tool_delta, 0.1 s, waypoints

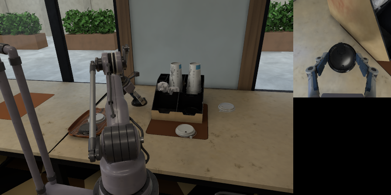R -71 530 1114, 47 83 30, 55 0 -84, 79. Camera 593, -2 42 91, 100 5 0

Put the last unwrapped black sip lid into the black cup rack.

R532541445500500500495
